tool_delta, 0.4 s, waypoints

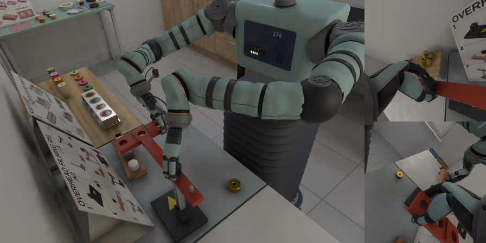R -123 531 621, 0 100 0, 55 0 -84, 51, tips 13 8 105, 20 71 106, 5 71 105. L -66 502 418, -1 100 0, 16 0 99, 39, tips 13 -14 104, 20 -65 105, 6 -65 105. Base. Camera 761, -6 64 76, 100 9 0

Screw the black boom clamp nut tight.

R500500499500500500486t501520498i499490499m499489498 L499501499500499481476t503468490i499515497m499514496 B500500500
